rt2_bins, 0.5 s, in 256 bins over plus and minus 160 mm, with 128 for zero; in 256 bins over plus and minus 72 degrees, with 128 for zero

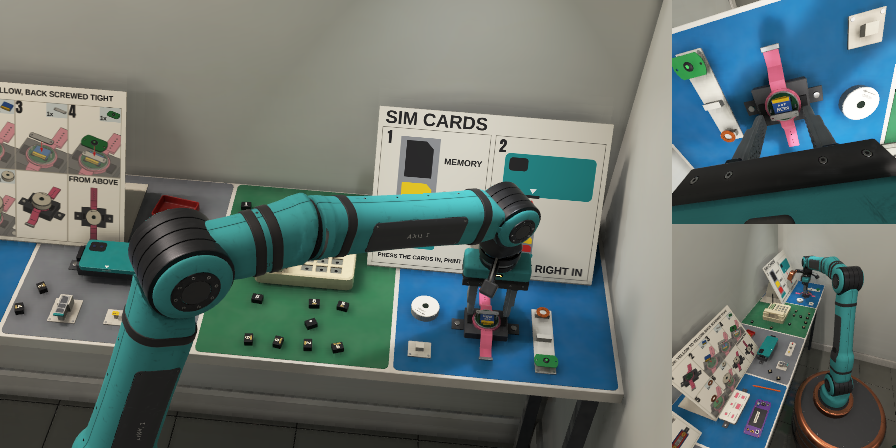R 665 -415 41, 0 0 -100, -41 91 0, 52. Camera -457 -722 1312, 63 35 -69, 50 -86 2

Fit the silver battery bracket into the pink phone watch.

0 128 128 125 128 128 128 148
